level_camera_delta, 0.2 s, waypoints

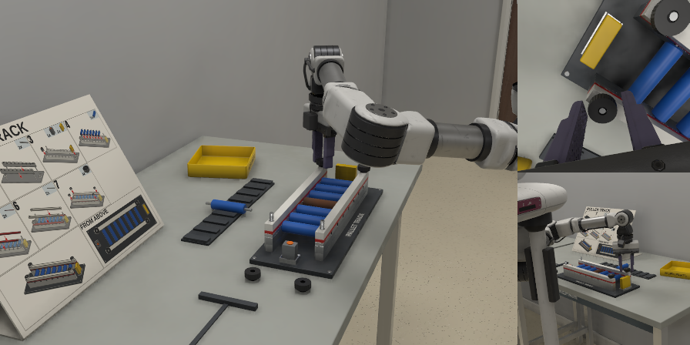R 142 451 1337, 0 100 1, 41 0 -91, 37. Base. Camera 1354, 0 34 94, 100 1 0

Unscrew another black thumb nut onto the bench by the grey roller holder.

R500499500500564500500 B500500500
